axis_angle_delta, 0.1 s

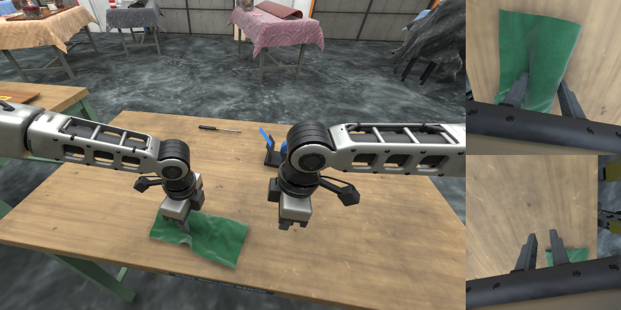R 351 -98 931, 0 0 -100, -99 13 0, 21. L 380 127 865, 0 0 -100, 97 -23 0, 48. Base. Camera 123 4 1328, 73 3 -68, 5 -100 0

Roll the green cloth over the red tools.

left position: 0.0 -0.1 -0.1; rotation: 0.03 -1.00 0.01 0.3; gripper: 5.8
base: 0.0 0.0 0.0
